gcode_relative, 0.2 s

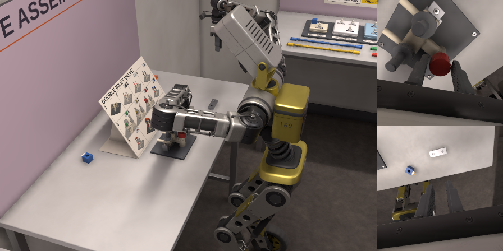R 321 -299 321, 0 0 -100, 1 -100 0, 22. L 367 67 74, 1 0 -100, -87 -49 -1, 41. Base. Camera -211 1453 1190, 30 -76 -58, -94 -35 -2

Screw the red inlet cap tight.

T2 G91 G1 X-0.2 Y-0.1 Z0.7 A0.0 B0.0 C14.9 S41.5
